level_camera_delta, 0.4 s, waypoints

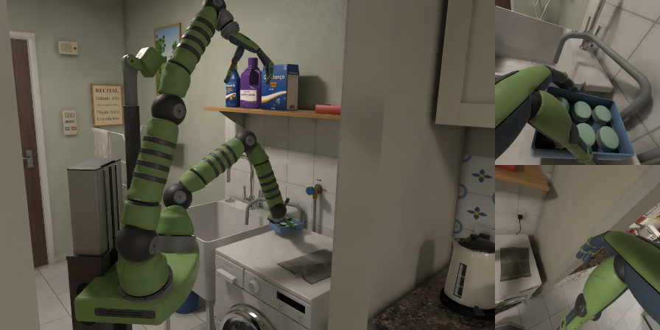R -2 -36 1301, 0 100 0, 100 0 -7, 118, tips 15 -28 141, 23 110 144, 6 110 144. L 210 698 1936, 56 65 52, 70 -3 -71, 110, tips 14 19 144, 23 -105 144, 6 -108 144. Camera 750, 0 19 98, 100 -1 0

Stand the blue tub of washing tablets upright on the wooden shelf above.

R500500500500500500500 L486405482500500500485t501478505i499516501m500512501
